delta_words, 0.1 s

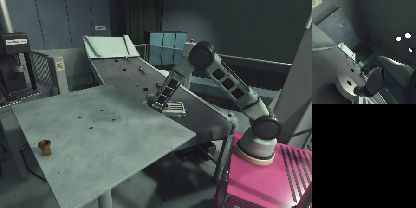R -22 588 1199, -12 71 70, -12 -71 70, 40, tips 13 13 105, 20 65 106, 5 66 106, -9 34 56, -18 33 50. Camera 1304, 3 45 89, 100 -6 0

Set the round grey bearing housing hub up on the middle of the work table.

R right 2 down 22 near 1 tipaway 0 close 1t500501500i500500500m500500500r500500500l500500500
